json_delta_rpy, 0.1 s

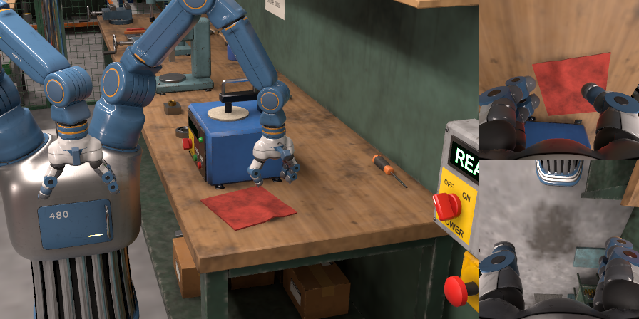R 448 16 1098, 0 0 -100, 0 100 0, 115, tips 0 -72 116, 15 70 117, -15 70 117. L 257 512 975, 0 2 -100, 14 -99 -2, 58, tips 0 41 116, 15 -39 117, -15 -39 117. Camera 1710 8 1682, -88 25 -40, 27 96 0

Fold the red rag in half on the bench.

{"left": {"position": {"x": -15.1, "y": 4.2, "z": -7.8}, "rotation": {"roll": 0.2, "pitch": 0.3, "yaw": 1.4}, "grip": 0.44, "thumb": {"thumb_x": 0.0, "thumb_y": -9.2, "thumb_z": -1.9}, "index": {"index_x": 0.0, "index_y": 8.0, "index_z": -0.9}, "middle": {"middle_x": 0.0, "middle_y": 8.0, "middle_z": -0.9}}}
